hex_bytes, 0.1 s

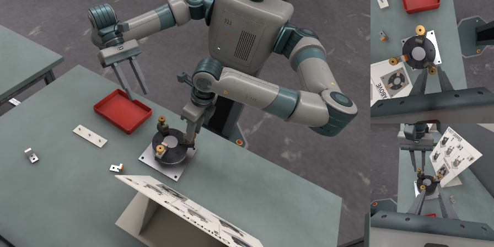R -85 579 582, 48 67 -56, -76 0 -65, 44. L 109 658 492, 0 100 0, 59 0 81, 34. Base. Camera 805, 10 77 63, 99 -12 0

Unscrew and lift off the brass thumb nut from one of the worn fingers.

800800800800800800A7A800800800806801A86BCA800800800
